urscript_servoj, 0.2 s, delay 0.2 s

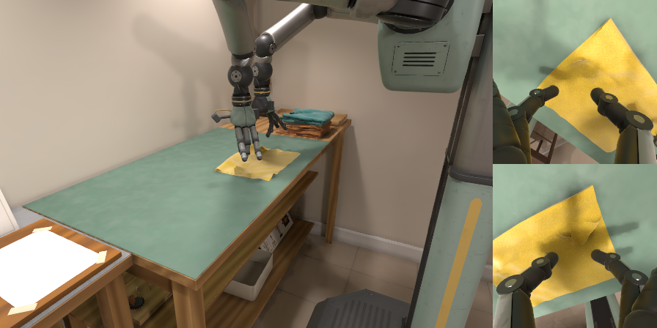R joints 103 18 -126 95 -58 10 -82, 531 -110 896, -1 0 -100, -38 -93 1, 42, tips 0 -31 145, 23 103 129, 0 29 146, -23 103 129. L joints 102 18 -123 100 -60 8 -55, 497 92 896, -3 2 -100, 70 -72 -4, 41, tips 0 30 145, 23 -100 131, 0 -29 146, -23 -98 134. Torso joints 779. Base. Camera 42 884 1207, 46 -81 -36, -87 -49 -1
servoj([1.7966, 0.3182, -2.1953, 1.6590, -1.0090, 0.1744, -1.4366]) # right
rq_move(170) # right
set_thumb([0.000, -0.031, 0.145]) # right
set_index([0.023, 0.103, 0.129]) # right
set_middle([0.000, 0.029, 0.146]) # right
set_ring([-0.023, 0.103, 0.129]) # right
servoj([1.7808, 0.3060, -2.1505, 1.7390, -1.0532, 0.1429, -0.9651]) # left
rq_move(172) # left
set_thumb([0.000, 0.030, 0.145]) # left
set_index([0.023, -0.100, 0.131]) # left
set_middle([0.000, -0.029, 0.146]) # left
set_ring([-0.023, -0.098, 0.134]) # left
set_torso([0.779])
set_base([0.000, 0.000, 0.0000])

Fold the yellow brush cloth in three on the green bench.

servoj([1.8106, 0.3190, -2.2143, 1.6797, -0.9784, 0.1658, -1.5672]) # right
set_thumb([0.000, -0.031, 0.144]) # right
set_index([0.023, 0.102, 0.129]) # right
set_middle([0.000, 0.029, 0.147]) # right
servoj([1.8015, 0.2932, -2.1825, 1.7442, -1.0013, 0.1242, -1.2197]) # left
rq_move(170) # left
set_thumb([0.000, 0.031, 0.145]) # left
set_index([0.023, -0.102, 0.129]) # left
set_middle([0.000, -0.029, 0.147]) # left
set_ring([-0.023, -0.101, 0.130]) # left
set_base([0.000, 0.000, 0.0001])
